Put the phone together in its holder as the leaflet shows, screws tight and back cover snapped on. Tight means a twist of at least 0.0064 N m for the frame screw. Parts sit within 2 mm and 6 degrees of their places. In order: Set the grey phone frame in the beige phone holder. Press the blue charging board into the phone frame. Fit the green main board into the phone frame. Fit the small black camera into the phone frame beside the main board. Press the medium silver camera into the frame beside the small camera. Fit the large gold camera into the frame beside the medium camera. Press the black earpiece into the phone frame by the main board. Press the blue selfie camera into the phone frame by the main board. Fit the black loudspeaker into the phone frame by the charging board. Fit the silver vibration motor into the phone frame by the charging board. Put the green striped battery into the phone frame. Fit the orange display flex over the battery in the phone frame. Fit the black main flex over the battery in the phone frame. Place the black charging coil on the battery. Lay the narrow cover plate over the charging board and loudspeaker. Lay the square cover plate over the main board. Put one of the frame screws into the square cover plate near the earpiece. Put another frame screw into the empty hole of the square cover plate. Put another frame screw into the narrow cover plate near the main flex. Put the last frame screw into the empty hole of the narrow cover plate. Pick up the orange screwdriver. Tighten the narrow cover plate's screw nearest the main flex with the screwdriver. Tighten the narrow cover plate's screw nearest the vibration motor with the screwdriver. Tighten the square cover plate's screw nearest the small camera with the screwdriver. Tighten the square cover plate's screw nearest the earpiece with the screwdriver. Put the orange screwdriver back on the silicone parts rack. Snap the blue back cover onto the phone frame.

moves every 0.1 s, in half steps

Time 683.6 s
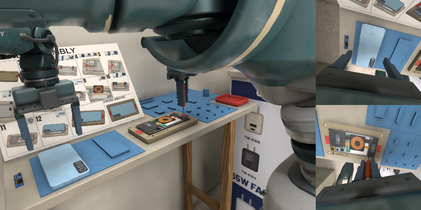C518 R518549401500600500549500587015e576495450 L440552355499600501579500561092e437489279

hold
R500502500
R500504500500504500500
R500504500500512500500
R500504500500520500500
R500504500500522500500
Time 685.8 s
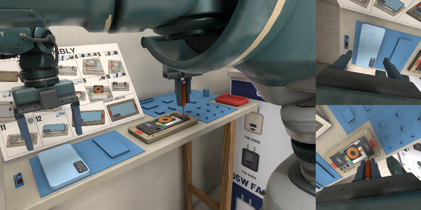C518 R518549401500600501594500533015e576497450 L440552354498600501579500561092e437489279

R500502500500522500500
R500502500500522500500
R500502500500522500500
R500504500500522500500
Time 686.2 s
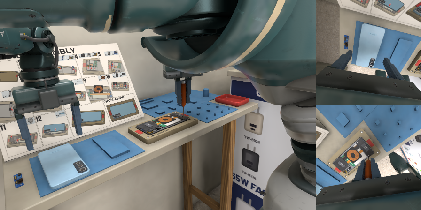C518 R517549401500600501598500518015e576498450 L440552354498600501579500561092e437489279

R500502500500522500500
R500502500499522502500
R500502500499520502500
R500502500500522500500
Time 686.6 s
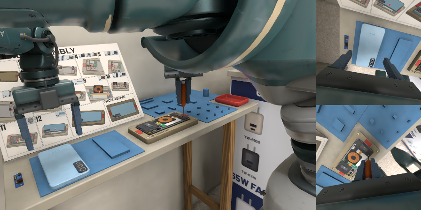C518 R517549401499600500600501502015e576498450 L440552355498600501579501561092e437489279

R500504500500522500500
R500502500500522500500
R500502500500522500500
R500502500500520500500
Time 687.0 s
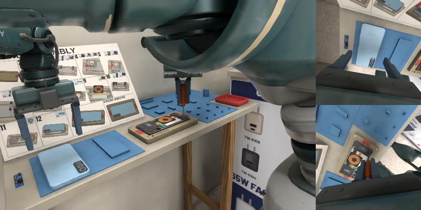C518 R517549401500600501599500486015e576499450 L440552355498600501579500561092e437489279

R500502500500520500500
R500504500500522500500
R500504500500522500500
R500502500500522500500
